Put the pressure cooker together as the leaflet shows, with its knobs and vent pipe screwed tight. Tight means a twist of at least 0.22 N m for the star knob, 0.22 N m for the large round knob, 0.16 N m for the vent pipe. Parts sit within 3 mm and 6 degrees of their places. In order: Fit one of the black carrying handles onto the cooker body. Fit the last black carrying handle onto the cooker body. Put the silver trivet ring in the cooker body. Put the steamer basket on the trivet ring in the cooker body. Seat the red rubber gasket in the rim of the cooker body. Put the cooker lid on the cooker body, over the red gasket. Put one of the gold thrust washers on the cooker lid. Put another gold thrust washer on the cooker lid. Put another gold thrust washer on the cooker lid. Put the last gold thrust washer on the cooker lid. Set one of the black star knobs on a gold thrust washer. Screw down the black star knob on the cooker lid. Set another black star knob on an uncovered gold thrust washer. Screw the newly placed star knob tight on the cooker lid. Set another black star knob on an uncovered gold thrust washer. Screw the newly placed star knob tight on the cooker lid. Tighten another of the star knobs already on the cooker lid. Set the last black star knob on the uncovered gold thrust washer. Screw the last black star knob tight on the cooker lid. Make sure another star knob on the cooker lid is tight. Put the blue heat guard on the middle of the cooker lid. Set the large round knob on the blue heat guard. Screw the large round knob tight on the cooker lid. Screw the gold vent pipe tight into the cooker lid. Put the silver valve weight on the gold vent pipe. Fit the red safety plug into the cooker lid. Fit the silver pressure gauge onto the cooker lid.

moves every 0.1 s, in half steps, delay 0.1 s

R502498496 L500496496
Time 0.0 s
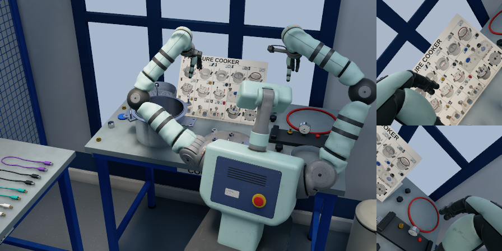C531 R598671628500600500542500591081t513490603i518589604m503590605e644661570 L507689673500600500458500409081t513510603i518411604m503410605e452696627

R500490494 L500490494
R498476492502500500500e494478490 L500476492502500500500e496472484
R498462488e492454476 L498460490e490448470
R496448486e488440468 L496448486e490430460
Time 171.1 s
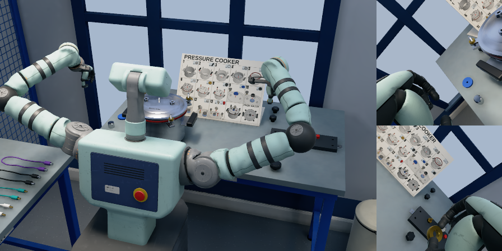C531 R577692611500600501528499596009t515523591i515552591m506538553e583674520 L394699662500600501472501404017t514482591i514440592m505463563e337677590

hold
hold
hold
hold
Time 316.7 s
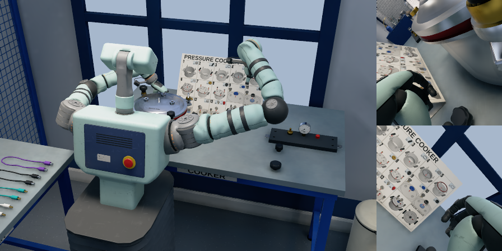C531 R563694657500600500532500595028t513511590i513567591m505536562e572677568 L467750716500600500404500528030t513490591i513431591m505463563e387715684

L496540499e501518496
L496544499
L496536499
L498522499t500498500i500503500
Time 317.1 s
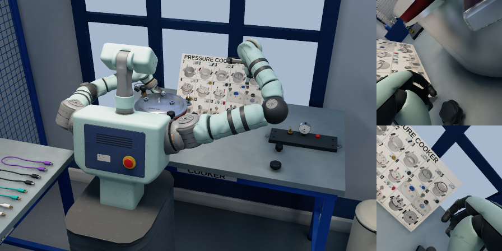C531 R563694657500600500532500595028t513511590i513567591m505536562e572677568 L467758717500600500404500528030t513490591i513431591m505463563e387719683

L498510499t501495500i501505500
L498502499
Lt501496500i501505500
L497498497t500497500i500505500
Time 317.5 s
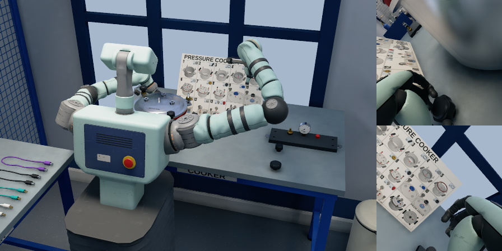C531 R563694657500600500532500595028t513511590i513567591m505536562e572677568 L467762717500600500404500528024t514486591i514436591m505463563e387721683

Li500505500
Lt500502500i500501500
Lt500499499i501503499m500500498
Lt500495499i501505498m500500497
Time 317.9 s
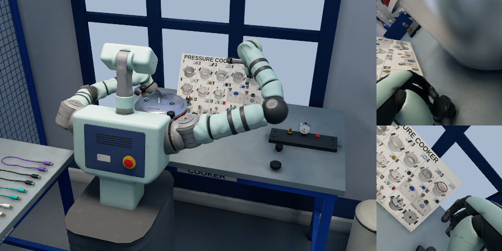C531 R563694657500600500532500595028t513511590i513567591m505536562e572677568 L467762717500600500404500528022t514485591i514439591m505463563e387721683

L498494499t500493499i501506498
L498482499t500493499i501508498m500500497
L498466501t501492498
L496454507500496500500t501491498i501508498m501500497
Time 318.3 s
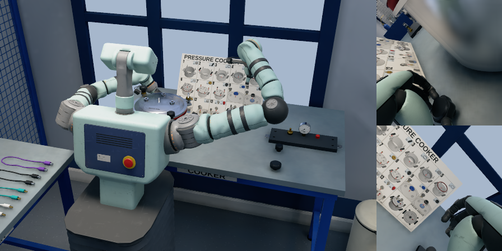C531 R563694658500600500532500595028t513511590i513567591m505536562e572677568 L467760717500600500404500528019t513484591i514440591m505463559e387720683

L491448519500488500500
L482444540500478500500m500500497
L480442552500468500500
L497442526502464499500
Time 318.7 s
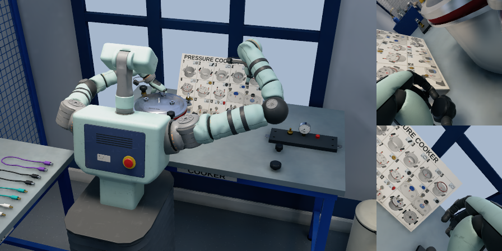C531 R563694657500600500532500595028t513511590i513567591m505536562e572677568 L465749724500600500401500516019t514483591i514440592m505463556e386714684

L518442489502464499500i501509497m500500498
L534440459502464499500
L545438439500464500500
L551440431499464498500
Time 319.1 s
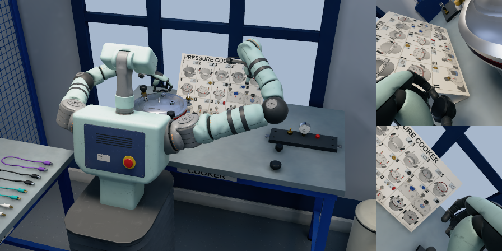C531 R563694657500600500532500595028t513511590i513567591m505536562e572677568 L470736720500600501401500488019t514483591i514440592m505463554e384706684

L553442431499464498500
L554446428500464500500
R498496499 L554448426500464500500
L553452431499464498500
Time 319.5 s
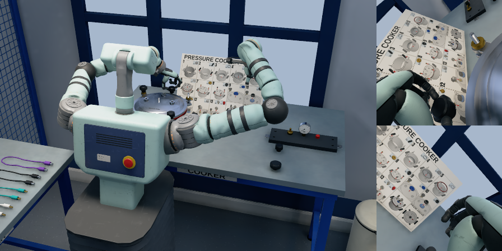C531 R563694657500600500532500595028t513511590i513567591m505536562e572677568 L482725705499600501408500461019t514483591i514440592m505463553e388694684

L553456433499464498500
L552462433499466498500e565440479
L551466438499470498500e568444474
L541474453500478500500
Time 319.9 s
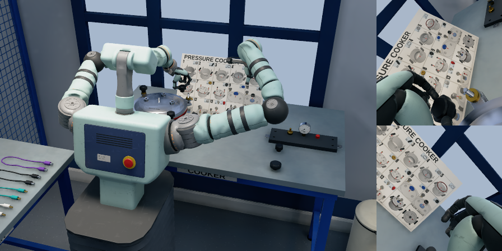C531 R563694657500600500532500595028t513511590i513567591m505536562e572677568 L494716690500600501421500439019t514483591i514440592m505463553e400680681

L528484467500484500500
L512490482
hold
hold
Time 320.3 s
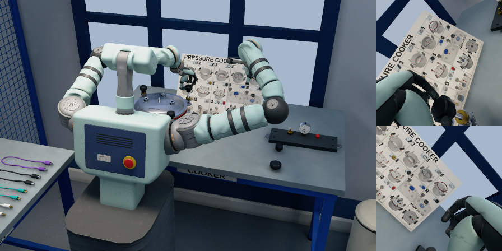C531 R563694657500600500532500595028t513511590i513567591m505536562e572677568 L500714684499600501427500431019t514483591i514440592m505463553e408674677

L498498499
hold
L498502499
L498506501
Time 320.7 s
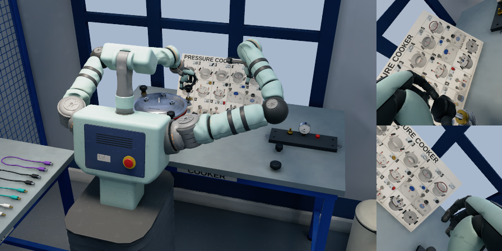C531 R563694657500600500532500595028t513511590i513567591m505536562e572677568 L500714685500600501427500431019t514483591i514440592m505463553e408674677

L496508501
L496508501
L496508499
L498508499
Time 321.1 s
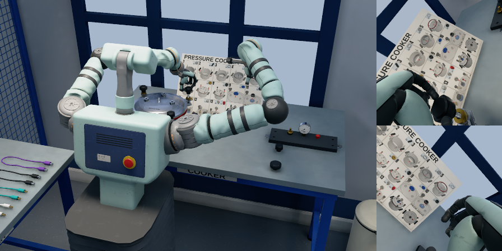C531 R563694657500600500532500595028t513511590i513567591m505536562e572677568 L500716685500600501427500431019t514483591i514440592m505463553e408675677

L498508499
L498508499
L498508499
L498508499
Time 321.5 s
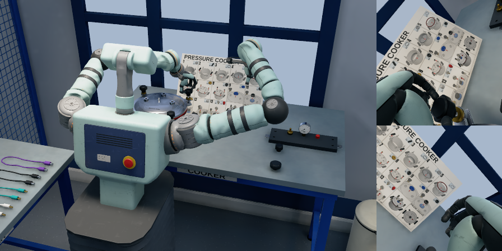C531 R563693657500600500532500595028t513511590i513567591m505536562e572677568 L500719685500600501427500431019t514483591i514440592m505463553e408676678

L498504499
L498496499
hold
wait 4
L499498498500540500500
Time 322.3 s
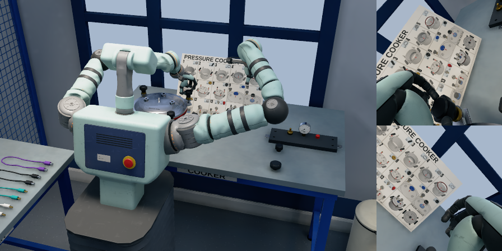C531 R563694657500600500532500595028t513511590i513567591m505536562e572677568 L500720685500600501427500431019t514483591i514440592m505463553e408677678

L499498498498580501500
L499498498498594501500
L499498498500596500500
L499498498499596498500t499493498m500499499
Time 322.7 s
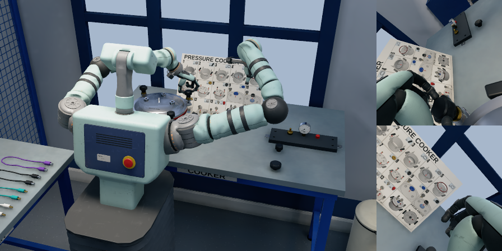C531 R562693658500600500532500595028t513511590i513567591m505536562e572677568 L500720685499600500402499481019t515483591i514440592m505463553e405687681

L499498496499596498500
L499498496500596500500
L499498496500596500500t499494498i501507497
L499496496500596500500t500498499i501502499
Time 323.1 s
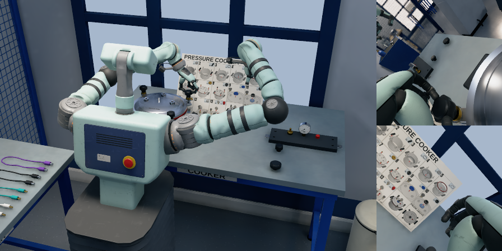C531 R563693657500600500532500595028t513511590i513567591m505536562e572677568 L500720685500600501414500552019t514483591i514440592m505462552e413697681

L499496496500590500500t500501500i500499500e607488446
L498498494500556500500t500502500i500499500
L496500495501512502500t499503500i499499500
L495498497501458502500t499503500i500498500
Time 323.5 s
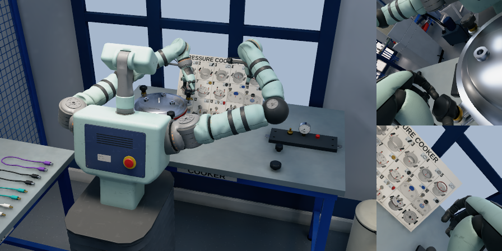C531 R563694657499600500532500595028t513511590i513567591m505536562e572677568 L501720685501600500450501587022t515485591i514439592m505462552e430696673

L496496499501414502500t499503500i500497500
L494496500500394500500
L496498499499390498500t499500500i500498500m500501502
L498498499501390498500t500499500m500500505
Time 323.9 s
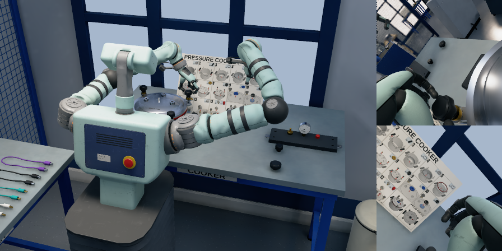C531 R562693658500600500532500595028t513511590i513567591m505536562e572677568 L500720685499600501408499540026t514488591i514436592m505462552e416699680

L497496497499392498500t500498500m500500506
L495496497499392498500m500500505
L496496499499392498500m500500504
L496496499501392498500t499500500m500501504
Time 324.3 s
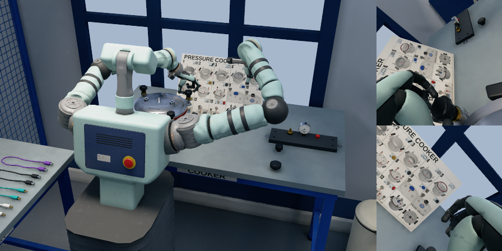C531 R563694657500600500532500595028t513511590i513567591m505536562e572677568 L500720685499600500409499459025t514486591i514435592m505463559e406689682

L495496497502392499500
L495496497501390502500
L497494497501390502500t500497500i500503500
L497494497502390501500t500495500i500505500
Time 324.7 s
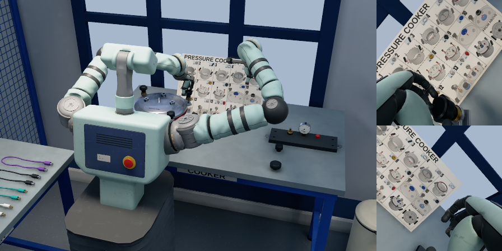C531 R563694657500600500532500595028t513511590i513567591m505536562e572677568 L500720685500600499468499405024t513486591i514435592m505464562e415672674

L497494497502398501500i500505500
L497494497502438499500t500501500i500505500
L498496499500486500500t501500499i500502499
L496498499501542502500t501497499i501505498m500500499
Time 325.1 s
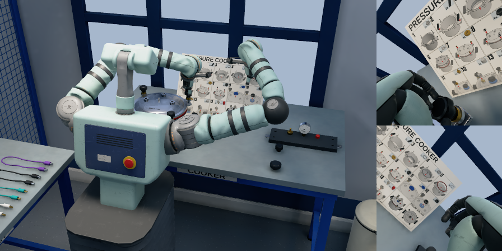C531 R563694657499600500532500595028t513511590i513567591m505536562e572677568 L500720685500600500526500403020t512485591i514440592m505464562e431663660

L496498499500588500500t501493498i501506497m500500497e433540569
L498496499498606501500
L498496499500608500500t500493498i501507497m500500497
L499496498499610498500m500500497
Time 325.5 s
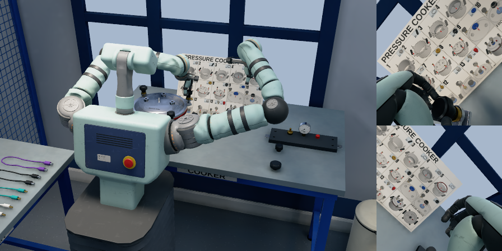C531 R562693658500600500532500595028t513511590i513567591m505536562e572677568 L500720685499600500463500407019t514483591i514441591m505464560e419670671

L499496498498610499500t500492498i502509497
L499496498499610498500m500500497
L499496498499610498500
L499498498498608501500
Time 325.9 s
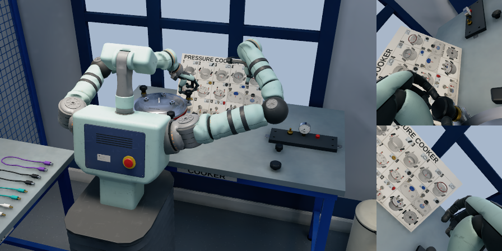C531 R563693658500600500532500595028t513511590i513567591m505536562e572677568 L500720685499600501406500465018t514483591i515440592m505464556e406687681

L499498498498608501500i501509497m500500498
L499498496498610499500
L499498496498610499500t499494498i500507498
L499498496498610499500t500498499i501502499m500500501
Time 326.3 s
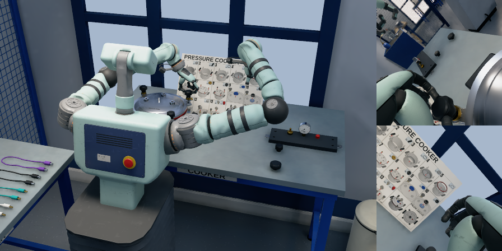C531 R563694657500600500532500595028t513511590i513567591m505536562e572677568 L500720685500600501411499545018t515483591i514440592m505464554e412698681

L499496496500602500500t500501500i501500500
L498496494500564500500t499502500i500499500
L498498494500516500500t499503500i500499500
L497498497501458502500t499503500i500498500
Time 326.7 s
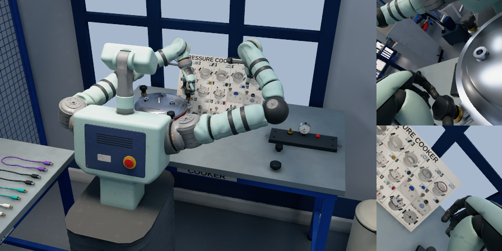C531 R563694657499600500532500595028t513511590i513567591m505536562e572677568 L501720685501600500450500587021t515485591i514439592m505464555e430695673

L496498499501412502500t499503500i500497500
L494496500499394498500
L496496499499392498500t499500500m500500502
L497496497499392498500i499499499m500500504
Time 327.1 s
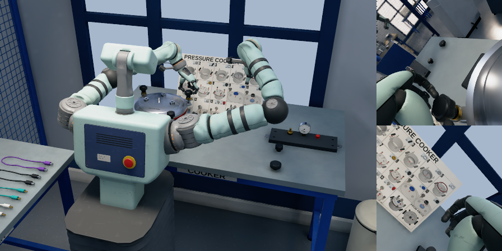C531 R562693658500600500532500595028t513511590i513567591m505536562e572677568 L500720685499600501408499540025t514488591i514436592m505464555e415699680

L497496497499392498500t499498499m500500505
L498496499499392498500m500500505
L496498499499392498500
L495496497499390498500
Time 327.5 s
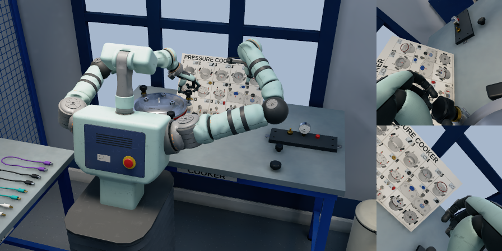C531 R563694657500600500532500595028t513511590i513567591m505536562e572677568 L500720685499600500409499459024t513486590i513435591m505464561e406688682

L495496497502390499500
L498496499502392501500
L497494497501392502500t500498500i500503500
L495494497500390500500t501496500i501505500
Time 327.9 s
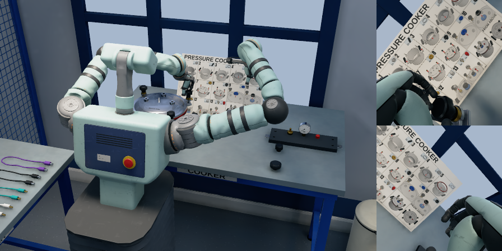C531 R563694657500600500532500595028t513511590i513567591m505536562e572677568 L500720685500600499468499405024t513486590i513435591m505464562e415671673

L495494497502398501500t501498500
L497494497502436501500t500501500i500505500
Li500505500
Lt500498500i500502499
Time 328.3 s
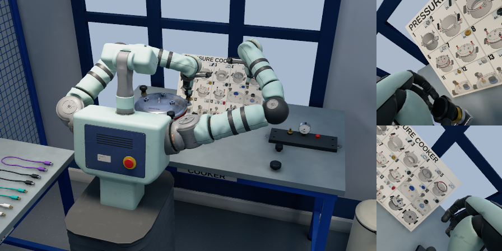C531 R563694657499600500532500595028t513511590i513567591m505536562e572677568 L500720685500600500526500404021t513485590i514440592m505464562e431663659

Lt501494499i501504498m500500498
Lt501491498i501506497m500500497
hold
L498498499500524500500t501492498i501509497m500500497
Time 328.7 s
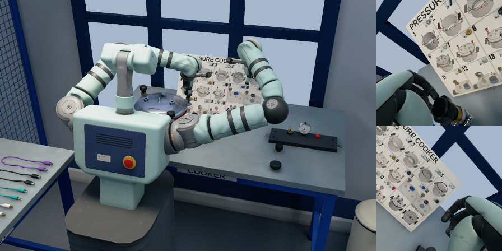C531 R563693657500600500532500595028t513511590i513567591m505536562e572677568 L500720685500600500526500404019t513483590i514440591m505464560e432662659

L498498499500568500500
L498498501498598501500m500500497
L498498501498608501500
L500498500499610498500
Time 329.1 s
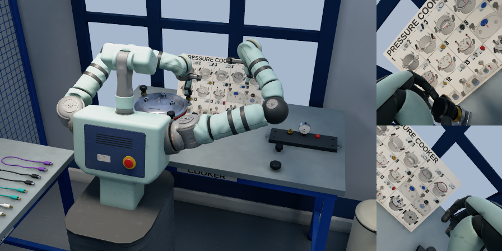C531 R562693657500600500532500595028t513511590i513567591m505536562e572677568 L500720685499600500473500404018t514483591i514440592m505464556e421666668

L499498498499608498500t499493498m500500498
L499498498499608498500
L501500498499610498500
L499500498500610500500m500499498
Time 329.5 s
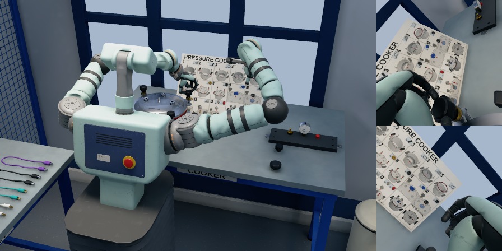C531 R563694658500600500532500595028t513511590i513567591m505536562e572677568 L500720685499600501411500455018t514483591i514440592m505464554e407683680

L499498498498608501500
L501498498498610499500
L499498498498610499500
L499498496498610499500t500496499i501505498
